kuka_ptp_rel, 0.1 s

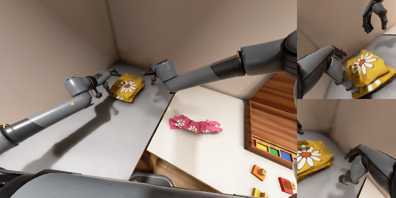R joints 104 41 -118 103 33 -41 120, 638 39 930, 18 17 -97, 97 11 20, 57, tips 16 10 124, 27 83 125, 6 84 125, -16 83 121. L joints 4 71 -25 119 23 -23 45, 592 268 912, 43 -16 -89, -84 30 -46, 96, tips 16 13 122, 29 -106 123, 6 -107 124, -18 -107 121. Torso joints 623. Base. Camera 126 8 1372, 62 7 -78, 11 -99 0

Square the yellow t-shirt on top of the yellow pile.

R: GRIP(57.8)
L: PTP_REL {A1 0.46, A2 0.00, A3 -0.05, A4 0.45, A5 0.11, A6 -0.73, A7 0.17}
